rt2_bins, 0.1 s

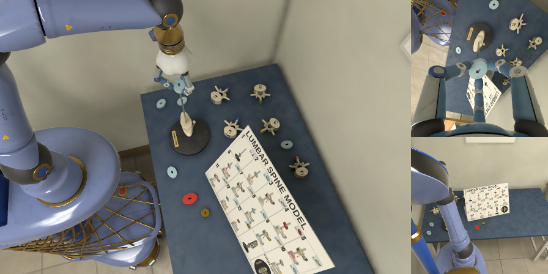R 482 123 359, 1 0 -100, 99 -11 1, 34, tips 0 -26 146, 22 12 146, -22 11 146. Base. Camera 457 -347 1001, 8 41 -91, 97 -25 -3

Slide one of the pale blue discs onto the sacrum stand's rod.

0 128 128 126 128 128 128 220 128 128 128 128 128 128 128 128 128 128 128 128
